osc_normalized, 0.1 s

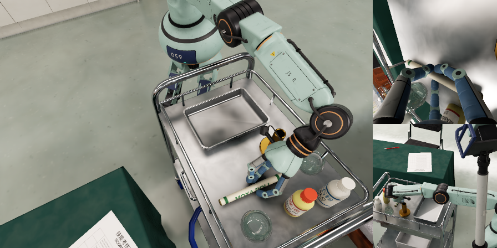R 537 432 781, 42 -44 -80, -11 84 -53, 19, tips 0 -10 147, 6 3 146, -30 17 147. Camera 795 378 1387, -51 -27 -82, -37 93 -8

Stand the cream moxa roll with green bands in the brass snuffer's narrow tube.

[0.000, 0.000, 0.000, 0.000, 0.000, 0.000, 0.78, 0.000, 0.000, 0.000, 0.000, 0.000, 0.000, 0.014, -0.008, 0.000]
